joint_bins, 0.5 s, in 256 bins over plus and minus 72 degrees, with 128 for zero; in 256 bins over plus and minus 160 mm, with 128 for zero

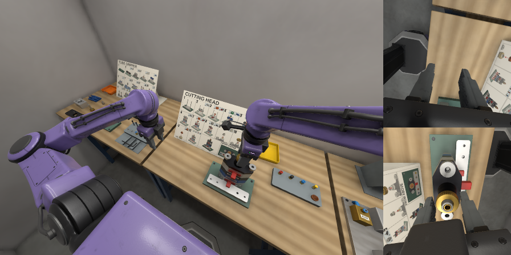R joints 158 -8 35 104 10 -63 135, 421 -6 226, 0 0 -100, -98 -20 0, 44. L joints 151 98 42 137 -37 -131 1, 336 335 200, 0 0 -100, 100 0 0, 42. Torso joints 787. Base. Camera 120 39 652, 59 33 -73, 49 -87 0

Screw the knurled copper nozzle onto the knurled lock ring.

127 143 135 126 118 113 98 119 128 127 128 128 128 128 128 114 128 128 128 128
